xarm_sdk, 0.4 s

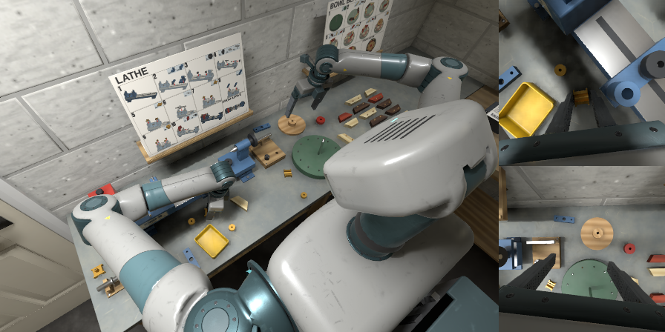R 578 -411 203, 21 1 -98, -16 -99 -4, 116. L 482 94 15, 13 22 -97, 87 -50 0, 38. Base. Camera 49 220 926, 47 -34 -82, -57 -82 1
right.set_servo_cartesian([577.5, -410.8, 202.8, -177.6, -11.7, -9.8])
right.set_gripper_position(770)
left.set_servo_cartesian([481.7, 94.2, 15.0, 179.9, -15.1, 60.2])
left.set_gripper_position(251)
base.move(0.0, 0.0, 0.0)

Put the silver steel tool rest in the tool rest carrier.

left.set_servo_cartesian([481.6, 94.3, 15.1, 179.9, -15.1, 60.2])
left.set_gripper_position(0)
base.move(0.0, 0.1, 0.0)
